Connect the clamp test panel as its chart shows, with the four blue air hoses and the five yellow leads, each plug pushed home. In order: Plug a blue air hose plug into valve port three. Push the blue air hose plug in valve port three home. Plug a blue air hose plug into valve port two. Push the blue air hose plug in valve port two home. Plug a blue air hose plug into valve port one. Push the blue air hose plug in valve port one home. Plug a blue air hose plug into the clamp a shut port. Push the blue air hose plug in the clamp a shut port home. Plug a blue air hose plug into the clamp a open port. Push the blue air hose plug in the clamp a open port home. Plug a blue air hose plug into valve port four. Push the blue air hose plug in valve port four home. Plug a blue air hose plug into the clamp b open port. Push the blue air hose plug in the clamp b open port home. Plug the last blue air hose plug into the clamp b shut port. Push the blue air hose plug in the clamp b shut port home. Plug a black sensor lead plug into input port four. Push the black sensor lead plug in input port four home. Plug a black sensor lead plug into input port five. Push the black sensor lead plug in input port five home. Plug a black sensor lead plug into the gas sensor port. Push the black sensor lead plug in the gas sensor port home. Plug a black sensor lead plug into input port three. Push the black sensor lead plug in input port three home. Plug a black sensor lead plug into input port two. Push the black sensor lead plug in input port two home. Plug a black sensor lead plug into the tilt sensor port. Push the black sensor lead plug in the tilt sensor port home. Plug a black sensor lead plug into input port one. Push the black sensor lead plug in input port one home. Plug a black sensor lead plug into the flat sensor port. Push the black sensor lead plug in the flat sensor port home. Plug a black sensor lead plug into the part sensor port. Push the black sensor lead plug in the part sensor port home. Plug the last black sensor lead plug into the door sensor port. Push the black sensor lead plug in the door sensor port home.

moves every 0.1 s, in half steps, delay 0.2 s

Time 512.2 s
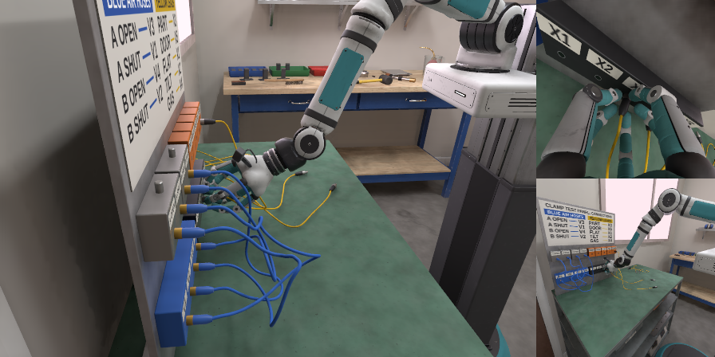C527 R472605421414550491505527596029t500477647i521493647m513518647r487518647l479493647e577489456

R515492503
R512494503l496499500
R505496503t500499500
R502498503
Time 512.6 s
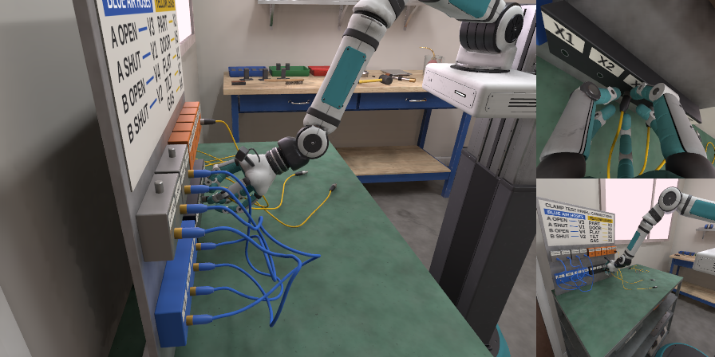C527 R474604421414550491505527596036t500473647i525492647m515521647r485521647l476492647e577488456

hold
R505496503t500499500i501500500m501501500r499501500l499499500
R521484504t500495500i504499500m503504500r497504500l495498500
R539470505t500494500i505498500m503505500
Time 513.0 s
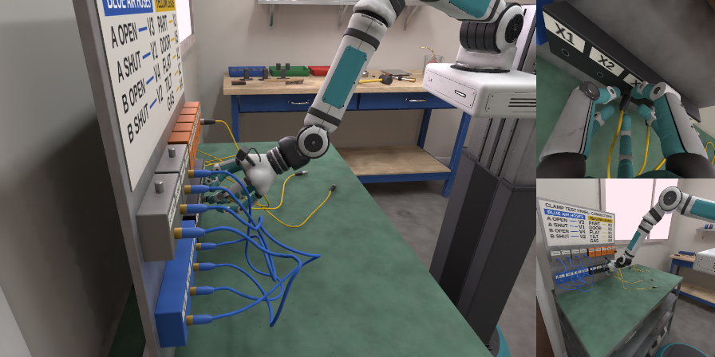C527 R474604422414550491505527596038t500473647i526491647m516522647r484522647l474492647e577487456

R563460499r497504500
R580454488499502498500
R579446471498508497500
R570442460499512496500l499500500
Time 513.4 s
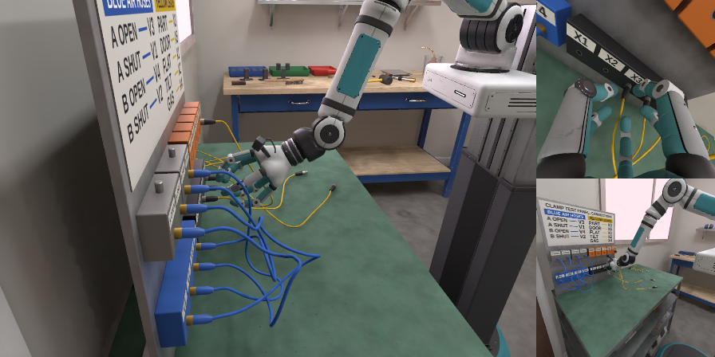C527 R485598421414550490505527596049t500467647i530490647m519526647r481526647l470490647e581480455

R570440473499514493500
R576438496497514492500
R580440521497514492500
R579446540498516491500
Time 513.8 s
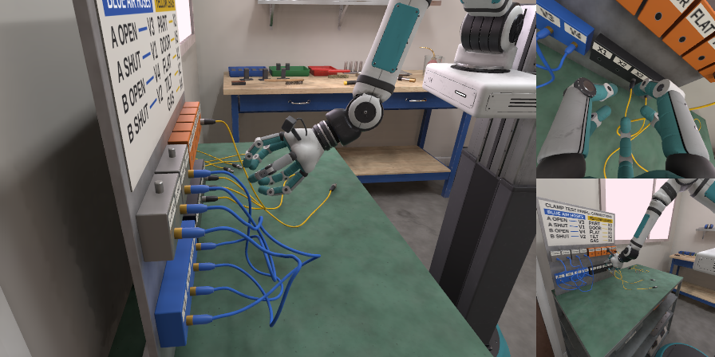C527 R498587415415553496513528595050t500467647i531490647m519527647r480527647l469490647e593467451

R571456559498518491500
R559468576498518491500
R542484589497518490500
R524498598497518490500
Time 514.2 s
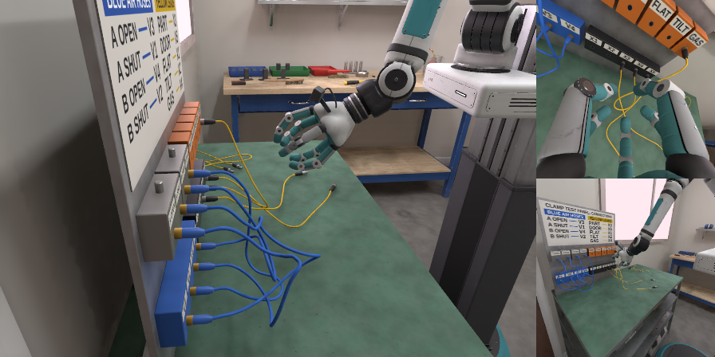C527 R517575425419558505526529592050t500467647i531489647m519527647r480527647l469490647e605452456

R509510602497520490500
R502518603497520490500
R499520602497520490500
R499520602497520490500
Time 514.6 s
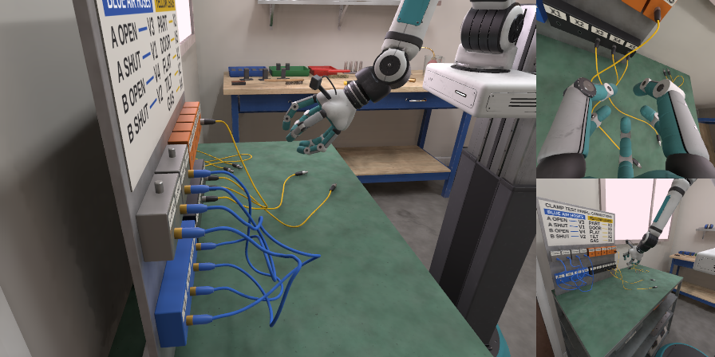C527 R521576446425565514541528587050t500467647i531490647m519527647r480527647l469490647e608446465

R490522601498520491500
R479528600498520491500
R467534591497518490500
R457538582495518491500
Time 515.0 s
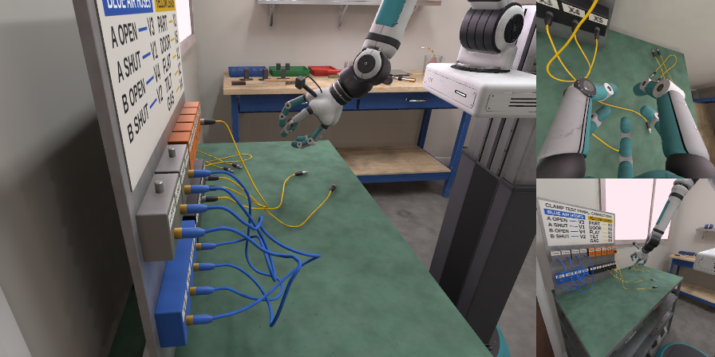C527 R519582468433570523555527579050t500467647i531490647m519527647r480527647l469490647e603446473

R447542572497518492500
R439546565498518491500
R436550561498518491500
R434552559497516492500
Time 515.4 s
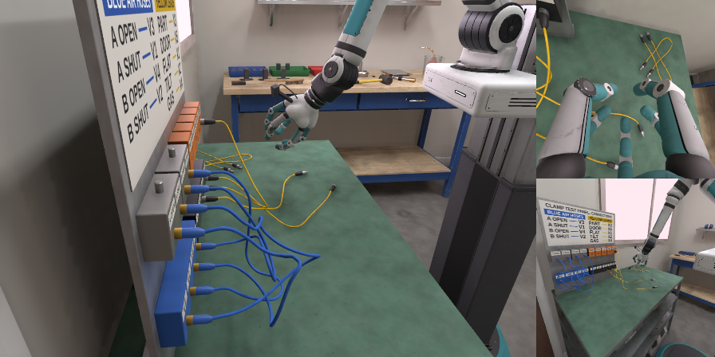C527 R508591486442576530567524570050t500467647i531490647m519527647r480527647l469490647e592452479

R436552555497516492500
R436550555497514492500
R435550556498512494500
R434550559498512494500
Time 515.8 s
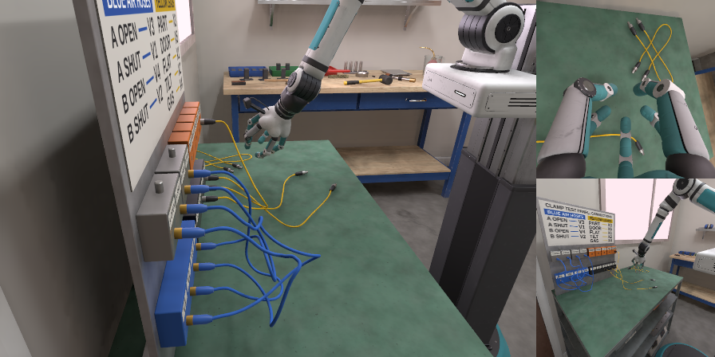C527 R494603498451580535577521560050t500467647i531489647m519527647r480527647l469490647e579465484

R441546554499512496500
R452540545498508497500
R472524529499504498500
R491508515
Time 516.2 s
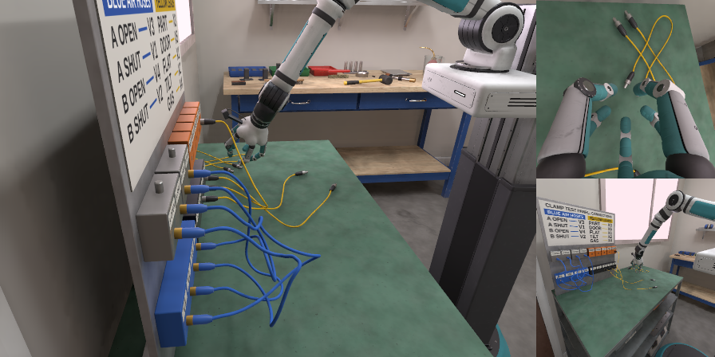C527 R480614510459583538583517553050t500467647i531490647m519527647r480527647l469490647e570480490

hold
R501496502
hold
hold
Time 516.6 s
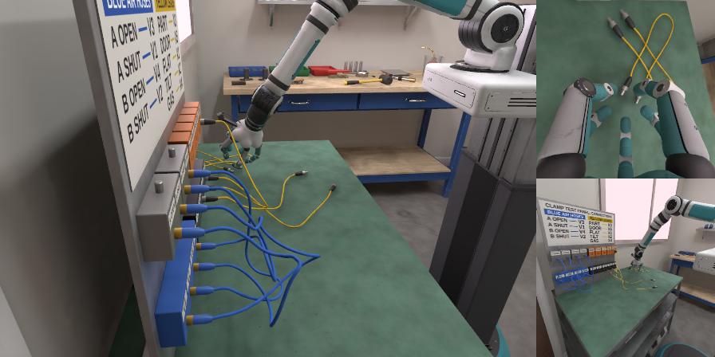C527 R478617513459583538584517552050t500467647i531490647m519527647r480527647l469490647e567485492

hold
R478518524
R457538546500498500500
R457546549500496500500
R467540539
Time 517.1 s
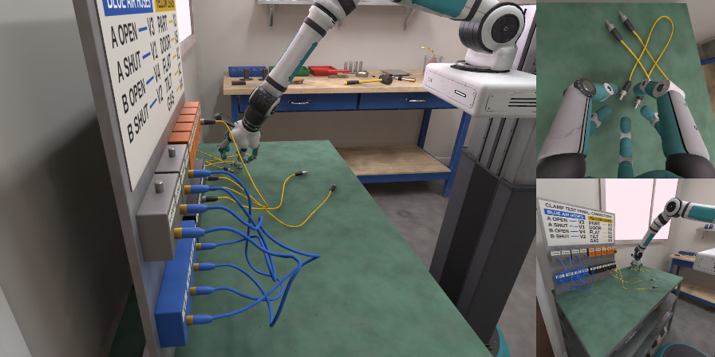C527 R474619516459583538584517552050t500467647i531490647m519527647r480527647l469490647e566488493

R478534527
R488528517t500502500i498501500m499498500r501498500l502500500
R495518509t500506500i494502500m497495500r503495500l505502500
R500510503t500509500i491503500m495492500r505493500l509503500
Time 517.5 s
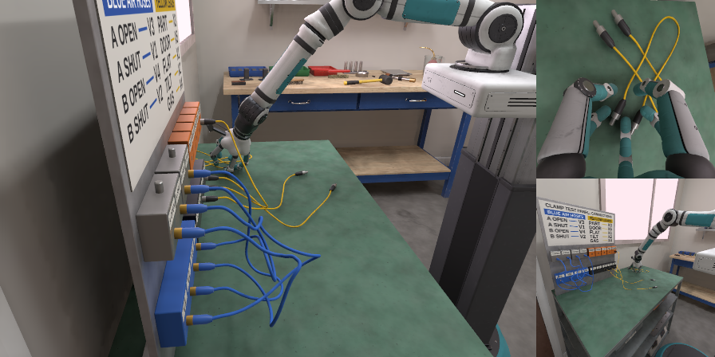C527 R467628523459583538583517553050t500467647i531490647m519527647r480527647l469490647e563501498

R501508502t500511500i489504500m493491500r506492501l510503501
R502508503t500511499i488504499m493490499r506491500l510504500
R502508503t500511500i488504499m493490499r506490500l511504500
Rt500505500i494502500m496495500r499499500l500501500
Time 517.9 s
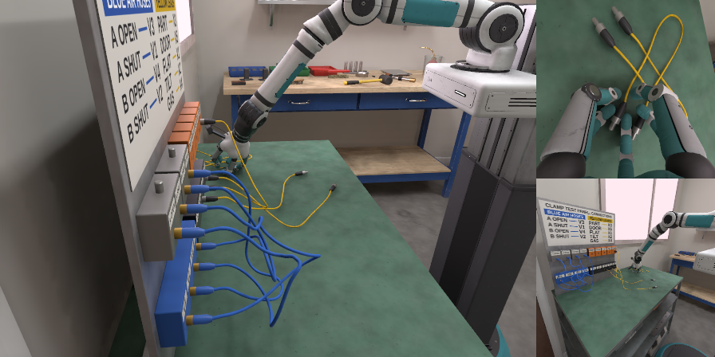C527 R466630523459583538583517553031t500477647i522493647m514519647r487520647l478492647e562504499

Rt500504500i495502500m497496500
Rt500502499i496501498m498497498r501494498l504504498
R502502503t500510494i485505490m491488491r508484492l516508491
R501498502t500518488i475508480m485479481r516474482l528512481
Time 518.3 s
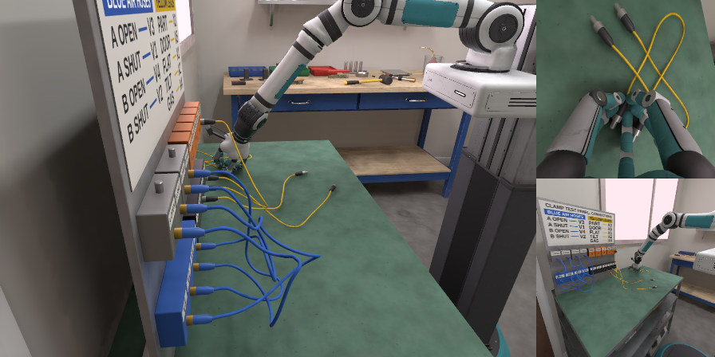C527 R466631523459583538583517553017t500485647i513495647m509512647r491517646l483492646e562504499

R501480502t500523483i470510473m482475474r519469472l533516472
R503464500t500520485i473509475m484477476
R503470500t500516489i477508481m487481482r513474479l526515479
Rt500511492i482506486m490485487r510478484l521513484
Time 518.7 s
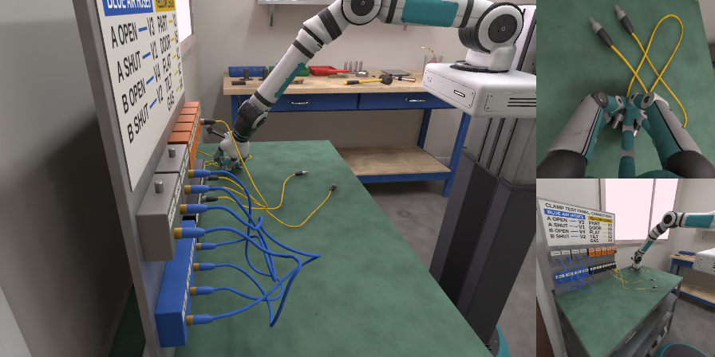C527 R466629524458583538583517553005t500491643i507498643m504507642r496514645l489491644e562503499

Rt500508495i487504491m493489492r507482489l516511489
Rt500504498i492503495m496493496r504487493l511509493
Rt500501500i497501498m499498499r500492496l505507496
Rt500499500i499501499m500499500r499493497l504507497
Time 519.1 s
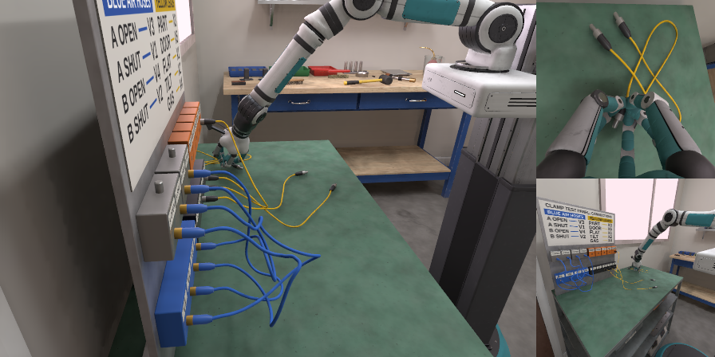C527 R466626523459583538583517553005t500491643i508498643m504507642r496514645l489491645e563501499

Rt500501500i498501499r500492497
Rt500502499i496502498m499497498r501490496l507507496
Rt500503498i494502497m498496497r502489495l508507495
Rt500504497i493502496m497495496r503488494l509508494
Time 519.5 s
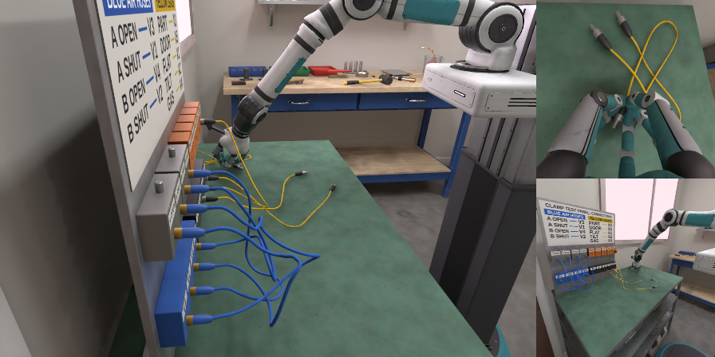C527 R466627523459583538583517553009t500489645i510497644m505508644r494516646l487491646e563501499

Rt500505497i492503495m496494496r504487493l510508493
Rt500506497i491503495m496493496r504486493l511509493
Rt500506497i490503494m495492495r505485492l512509492
R506496501t500507496i489504493r505485491l513509491
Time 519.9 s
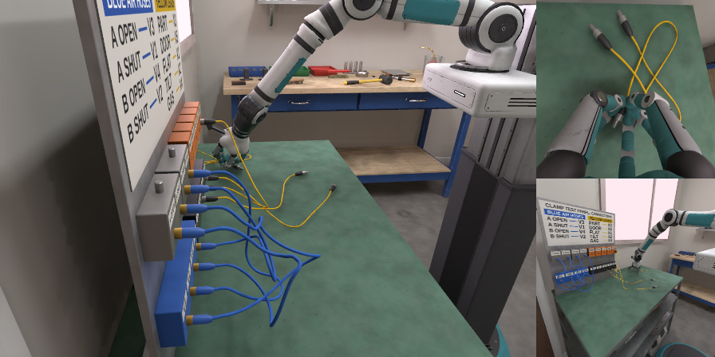C527 R466627523459583538583517553008t500489644i509497644m505508643r495515646l488491645e563501499

R514496492t500502499i495502497m498496498r502490495l507507495
R522496483t500501500i498501499m500499500r500492497l505507497
R530494477
R536492472498498501500t500502499i496501498m499497498r501491496l506507496
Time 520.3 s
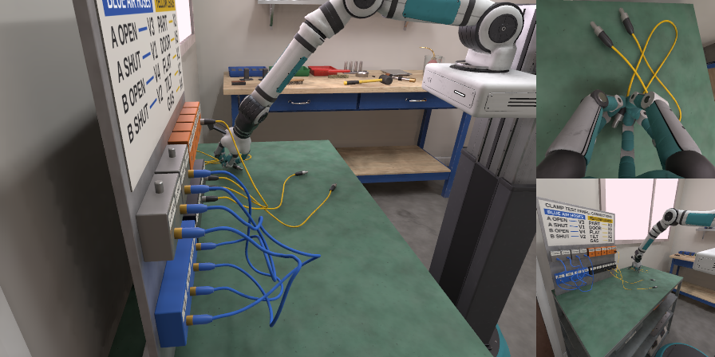C527 R468626522459583538583517553008t500489644i509497644m505508643r495515646l488491645e563499498

R541494471t500503498i494502497m498496497r502489495l508507495
R545496470500498500500t500504498i493503496m497495497r503488494l510508494
R547498466t500505497i492503495m497494496r504487493
R550498463500498500500t500506497i491503495m496493496r504486493l511509493
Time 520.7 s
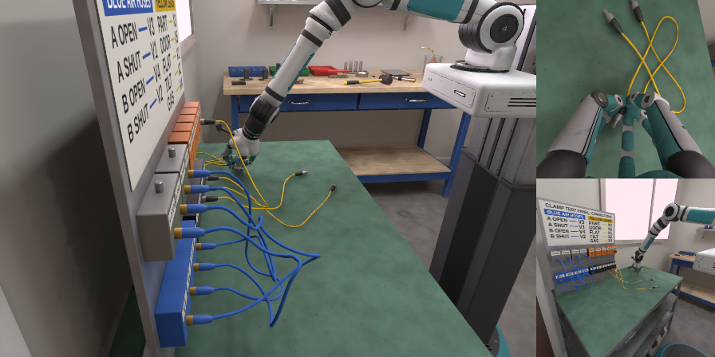C527 R475625516458583537582518554008t500489645i509497644m505508643r494515646l487491646e564493495

R550498461i490503494m495492495r505485492l512509492
R552500459t500507496i489504493m495492494r506485491l513509491
R554498458t500503499i494502497m498496498r502489495l508508495
R557498456t500501500i497501499m500498500r501492497l505507497
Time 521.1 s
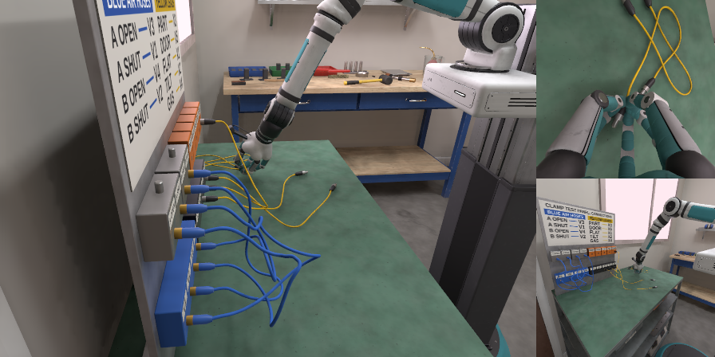C527 R486625507457583536581518555007t500490644i509497644m504507643r495515646l488491646e567487490

R555496454500502500500
R557498456500506500500t500502498i495502497m499497498r501490496l507507496
R555498454499510498500t500504498i494502496m498496497r502489495l508507495
R557498456499512498500t500505497i492503495m497495496r503488494l510508494
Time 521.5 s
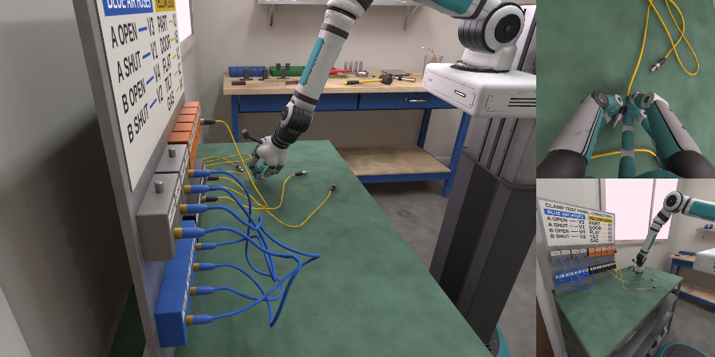C527 R498625497457582537582518555009t500489645i510497645m505508644r494515646l487491646e569483483

R557498456500514500500i492503495m496494496r504487493l511508493
R555500457500518500500t500506497i491503495m496493496r505486493l512509493
R552502459500520500500t500507496i490503494m495492495r505485492l512509492
R549502462500520500500
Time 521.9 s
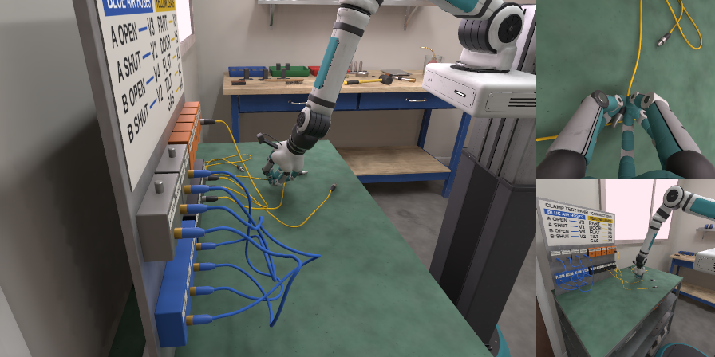C527 R510625487461583541587518546008t500489645i509497644m504508644r495515646l488491646e573480475

R543504461500518497500t500502499i496501498m499498499r501491496l506507496
R539508462499516498500
R531512465500516500500
R525516467500514500500i495502497m499497498r502490496l507507496
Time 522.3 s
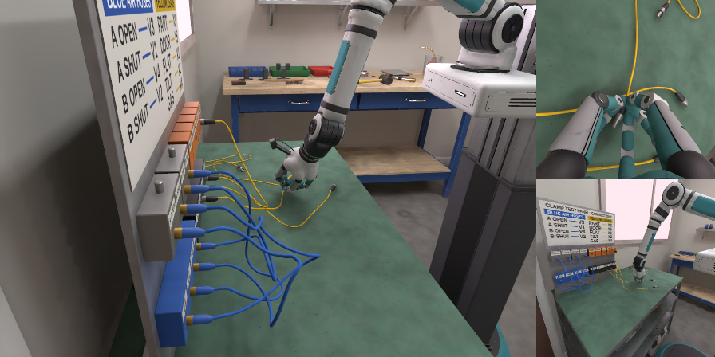C527 R520626478468583546593518533008t500489645i509497645m504508644r495515646l488491646e576480466

R519516470500512500500t500504498i493502496m498496497r503489495l508507495
R516516475499510498500i492503496m497495497r503487494l510508494
R507510487t500505497i491503495m496494496r504486493l511508493
Rt500506496i490503494m496493495r505486492l512509492
